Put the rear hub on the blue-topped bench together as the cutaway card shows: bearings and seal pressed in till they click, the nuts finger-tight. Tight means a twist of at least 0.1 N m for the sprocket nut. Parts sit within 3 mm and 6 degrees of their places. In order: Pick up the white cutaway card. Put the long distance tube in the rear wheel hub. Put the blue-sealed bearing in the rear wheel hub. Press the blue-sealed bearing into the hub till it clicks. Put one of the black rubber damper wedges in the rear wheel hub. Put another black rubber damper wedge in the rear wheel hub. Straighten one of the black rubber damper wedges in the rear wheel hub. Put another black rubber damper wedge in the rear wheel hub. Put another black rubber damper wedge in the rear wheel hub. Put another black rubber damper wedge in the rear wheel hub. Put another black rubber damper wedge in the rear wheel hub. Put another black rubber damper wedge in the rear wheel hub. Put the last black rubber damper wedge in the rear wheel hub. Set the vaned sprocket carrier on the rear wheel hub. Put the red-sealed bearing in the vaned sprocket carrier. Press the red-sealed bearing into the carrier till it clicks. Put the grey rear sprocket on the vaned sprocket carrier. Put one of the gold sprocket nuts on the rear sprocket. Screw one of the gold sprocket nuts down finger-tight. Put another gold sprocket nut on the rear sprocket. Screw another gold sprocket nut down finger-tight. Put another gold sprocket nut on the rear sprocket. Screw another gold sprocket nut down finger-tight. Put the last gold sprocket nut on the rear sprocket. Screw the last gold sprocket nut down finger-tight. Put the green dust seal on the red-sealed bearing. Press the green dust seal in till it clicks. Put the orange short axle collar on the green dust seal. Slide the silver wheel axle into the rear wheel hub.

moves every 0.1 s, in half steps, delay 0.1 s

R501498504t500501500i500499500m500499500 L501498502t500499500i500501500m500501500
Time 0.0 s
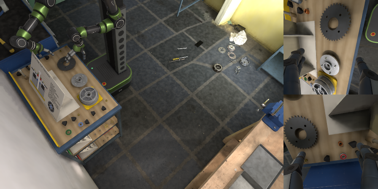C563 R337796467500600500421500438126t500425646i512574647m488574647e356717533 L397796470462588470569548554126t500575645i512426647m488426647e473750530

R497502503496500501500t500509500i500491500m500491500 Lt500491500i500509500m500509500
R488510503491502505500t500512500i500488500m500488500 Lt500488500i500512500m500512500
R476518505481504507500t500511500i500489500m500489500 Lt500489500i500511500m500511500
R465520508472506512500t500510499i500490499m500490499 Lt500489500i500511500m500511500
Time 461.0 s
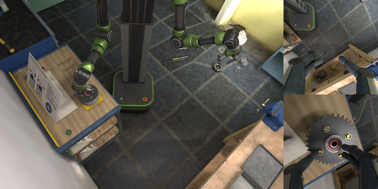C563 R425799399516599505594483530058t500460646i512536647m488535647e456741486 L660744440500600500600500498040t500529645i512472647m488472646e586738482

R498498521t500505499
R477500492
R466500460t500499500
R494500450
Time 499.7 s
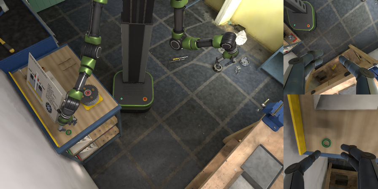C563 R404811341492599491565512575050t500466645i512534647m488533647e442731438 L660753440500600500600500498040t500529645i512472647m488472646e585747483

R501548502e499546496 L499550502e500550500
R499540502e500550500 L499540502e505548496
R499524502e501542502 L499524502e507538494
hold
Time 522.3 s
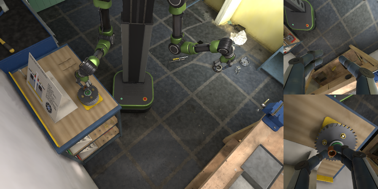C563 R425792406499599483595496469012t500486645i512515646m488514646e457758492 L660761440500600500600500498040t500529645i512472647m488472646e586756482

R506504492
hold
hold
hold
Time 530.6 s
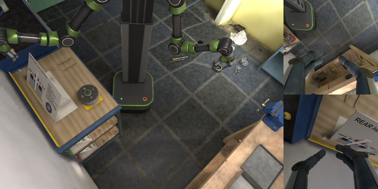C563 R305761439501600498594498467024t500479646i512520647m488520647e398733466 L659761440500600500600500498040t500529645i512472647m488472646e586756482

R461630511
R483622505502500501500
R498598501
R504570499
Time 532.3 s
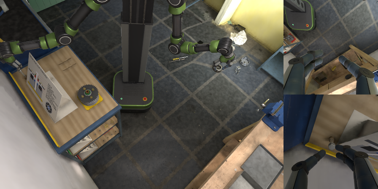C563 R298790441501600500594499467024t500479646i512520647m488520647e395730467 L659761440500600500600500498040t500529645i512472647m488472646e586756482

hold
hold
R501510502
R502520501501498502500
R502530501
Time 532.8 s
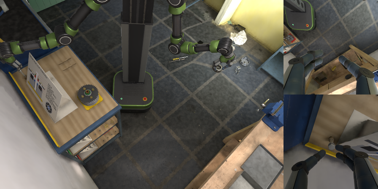C563 R298791441501600500594499467024t500479646i512520647m488520647e395730467 L660761440500600500600500498040t500529645i512472647m488472646e586756482

R503532503
R502530501
R502526501
R502516501
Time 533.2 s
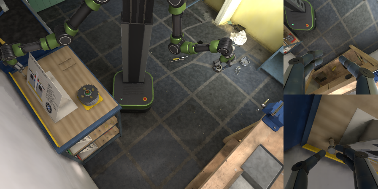C563 R299797441500600500595500467024t500479646i512520647m488520647e395730467 L659761440500600500600500498040t500529645i512472647m488472646e586756482

hold
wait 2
Rt500506500i500495500m500495500
hold
Rt500506500i500495500m500495500
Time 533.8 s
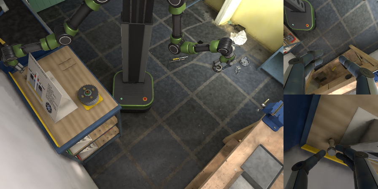C563 R299798441500600500595500467020t500481646i512518647m488518647e395730467 L660761440500600500600500498040t500529645i512472647m488472646e586756482

Rt500506500i500495500m500495500
Rt500501500i500495500m500495500
Rt500503498i500498499m500498499
Rt500508496i500495497m500495497
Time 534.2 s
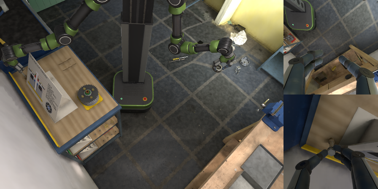C563 R299798441500600500595500467013t500484646i512514647m488514647e395730467 L660761440500600500600500498040t500529645i512472647m488472646e586756482

Rt500514494i500492496m500493496
Ri500491496m500491496
Rm500491497
hold
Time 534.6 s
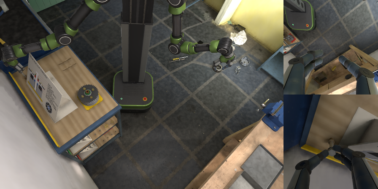C563 R299798441500600500595500467010t500487645i512514646m488514646e395730467 L659761440500600500600500498040t500529645i512472647m488472646e586756482

hold
hold
hold
R501494502
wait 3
R503476503
R502454501
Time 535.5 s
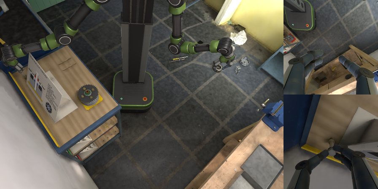C563 R299798441500600500595500467010t500487645i512514646m488514646e395730467 L659761440500600500600500498040t500529645i512472647m488472646e586756482

R501420502500498500500
R502396501500496500500
R505370503500494500500
R511356501500492500500
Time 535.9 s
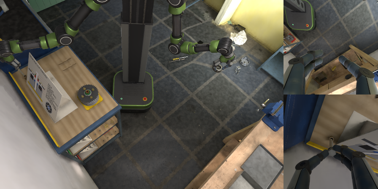C563 R299781441500600500595500469009t500487645i512514646m488514646e396731468 L659761440500600500600500498040t500529645i512472647m488472646e586756482

R518350497500490500500
R529350494499490498500
R545354489499490498500
R558358486499490498500
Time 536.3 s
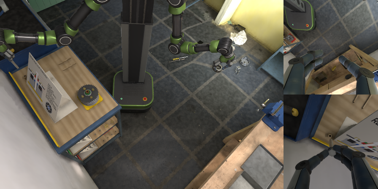C563 R303755440499600500597501475009t500487645i512514646m488514646e395730466 L659761440500600500600500498040t500529645i512472647m488472646e586756482

R575368479500488500500
R589378475500488500500
R604394471499488498500
R617408467501488498500
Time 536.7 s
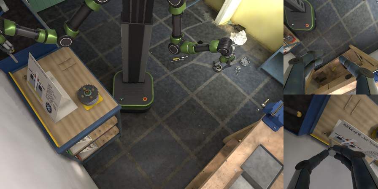C563 R315736436499600500598501481009t500487645i512514646m488514646e396730464 L659761440500600500600500498040t500529645i512472647m488472646e586756482

R627426464501488498500
R635440462500488500500
R641456460498486509500
R646468459497484518500
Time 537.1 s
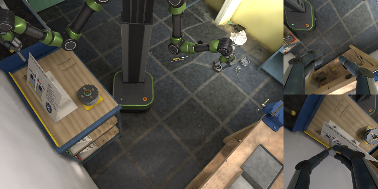C563 R337723429498600500599502488009t500487645i512514646m488514646e402732459 L659761440500600500600500498040t500529645i512472647m488472646e586756482

R650480458496482522500t500510496i500490496m500490496
R651488460494482523500
R651494460495482520500
R649498460495484518500
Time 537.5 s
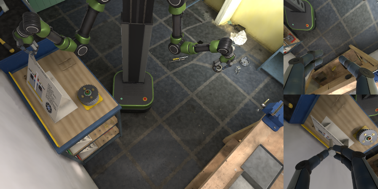C563 R366720421483598495598517500009t500487645i512514646m488514646e422743455 L660761440500600500600500498040t500529645i512472647m488472646e586756482

R646500459496484516500
R646502459496484514500
R644510459496484509500
R644520459495484505500
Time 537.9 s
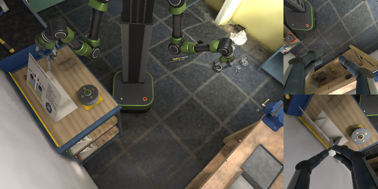C563 R388720414475596491596526508009t500487645i512514646m488514646e435747454 L660761440500600500600500498040t500529645i512472647m488472646e586756482

R639536461496484499500
R632552461496484495500
R617576465501486487500
R600598470503488481500
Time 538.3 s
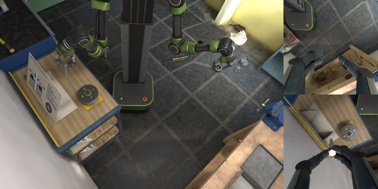C563 R413727407476596486595527516009t500487645i512514646m488514646e450752459 L660761440500600500600500498040t500529645i512472647m488472646e586756482

R575620477509494473500
R551632483514498469500
R526632490519504472500
R511622495520506476500
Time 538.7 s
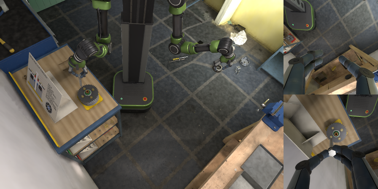C563 R426751402493600494598508520009t500487645i512514646m488514646e455756472 L660761440500600500600500498040t500529645i512472647m488472646e586756482

R502596499514504484500
R500568500
R499536502
R499514504
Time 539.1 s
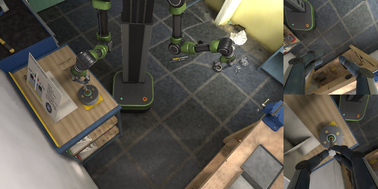C563 R427765402500600500598500519009t500487645i512514646m488514646e455757475 L660761440500600500600500498040t500529645i512472647m488472646e586756482

hold
hold
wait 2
Rt500509497m500489496
hold
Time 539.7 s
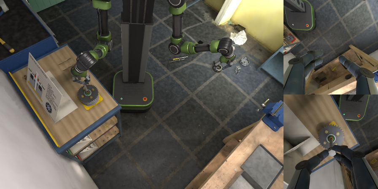C563 R427766402500600500598500519009t500487645i512514646m488514646e455757477 L660761440500600500600500498040t500529645i512472647m488472646e586756482

hold
hold
hold
R496502501
hold
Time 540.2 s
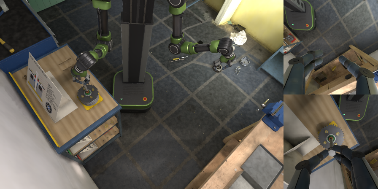C563 R427765402500600500598500519009t500487645i512513646m488513646e455757477 L660761440500600500600500498040t500529645i512472647m488472646e586756482

hold
hold
R499508504498498501500
R499516504
R499520504
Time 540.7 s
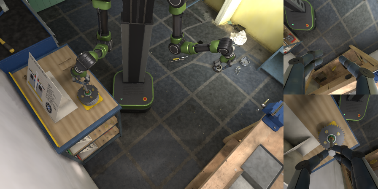C563 R427766402500600500598500519009t500487645i512513646m488513646e455757477 L660761440500600500600500498040t500529645i512472647m488472646e586756482

R499518502498500501500
hold
hold
hold
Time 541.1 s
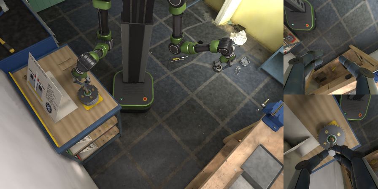C563 R427770402499600499598501520009t500487645i512513646m488513646e455758480 L660761440500600500600500498040t500529645i512472647m488472646e586756482

hold
R499514504
R499530504
R499544502
R498546501
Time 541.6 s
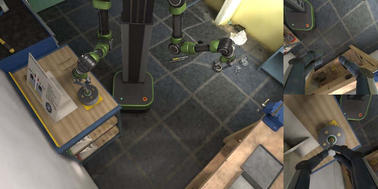C563 R427773402499600499598501520009t500487645i512513646m488513646e456758483 L660761440500600500600500498040t500529645i512472647m488472646e586756482

R499542502
R499534502
R499524502
R499516502
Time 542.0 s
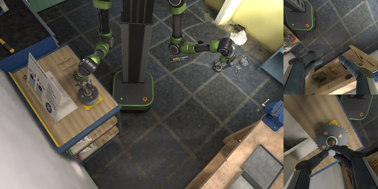C563 R426781402499600499598501520009t500487645i512513646m488513646e456758485 L660761440500600500600500498040t500529645i512472647m488472646e586756482

R499510502
hold
hold
hold
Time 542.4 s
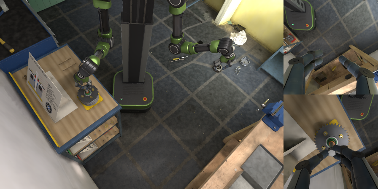C563 R426782402499600499598501520009t500487645i512513646m488513646e456758486 L660761440500600500600500498040t500529645i512472647m488472646e586756482

R499512502
R499526502
R499540504
R499544502
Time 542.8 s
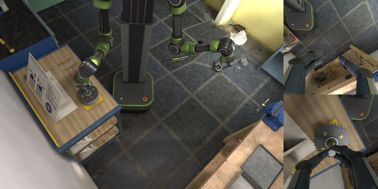C563 R426785402499600499598501520009t500487645i512513646m488513646e456758487 L660761440500600500600500498040t500529645i512472647m488472646e586756482

R499544502
R499538502
R499530502
R499520502
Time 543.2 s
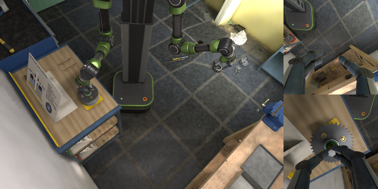C563 R427793402499600499598501520009t500487645i512513646m488513646e457758489 L660761440500600500600500498040t500529645i512472647m488472646e586756482

hold
R499504502
hold
hold
Rt500505498i500496498m500495498
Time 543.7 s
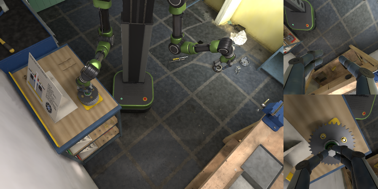C563 R427795402499600499598501520009t500487645i512513646m488513646e457758490 L660761440500600500600500498040t500529645i512472647m488472646e586756482

Rt500501500i500500501m500500501
Rt500498500i500502500m500502500
Rt500497500i500503500m500503500
Rt500496500i500504500m500504500
Ri500503500m500503500
Ri500503500
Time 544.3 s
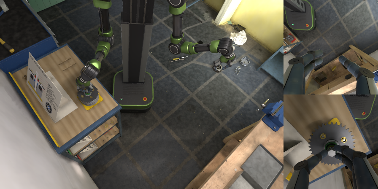C563 R427795402499600499598501520017t500483645i512517646m488517647e457758490 L660761440500600500600500498040t500529645i512472647m488472646e586756482

Ri500501500
Rt500499500
hold
Rt500499500
Rt500499500
Ri500501500m500501500
hold
R499490502
R499478502
R502458506
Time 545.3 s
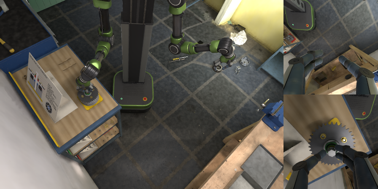C563 R427794402499600499598501520021t500480646i512519646m488519647e457758490 L660761440500600500600500498040t500529645i512472647m488472646e586756482

R508438514
R518424526
R528416540
R534418547
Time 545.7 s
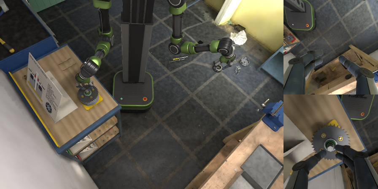C563 R428785404499600498598501520022t500480646i512519646m488519647e457758489 L660761440500600500600500498040t500529645i512472647m488472646e586756482

R534422547
R528436540
R521452531
R512470521
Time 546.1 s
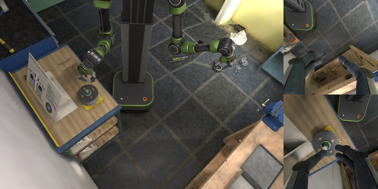C563 R434770412499600498598501520022t500480646i512519646m488519647e457758491 L660761440500600500600500498040t500529645i512472647m488472646e586756482

R505484511
hold
hold
hold
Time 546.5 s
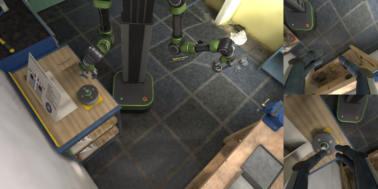C563 R436767414499600498598501520022t500480646i512519646m488519647e457758491 L660761440500600500600500498040t500529645i512472647m488472646e586756482

hold
R499500502
hold
hold
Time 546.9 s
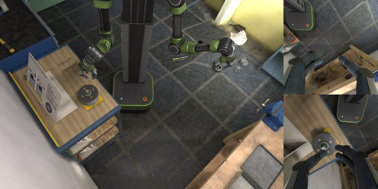C563 R436767414499600499598501520022t500480646i512519646m488519647e457758491 L660761440500600500600500498040t500529645i512472647m488472646e586756482

hold
hold
hold
hold
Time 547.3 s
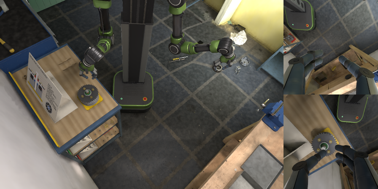C563 R436767414499600499598501520022t500480646i512519646m488519647e457758491 L660761440500600500600500498040t500529645i512472647m488472646e586756482

done
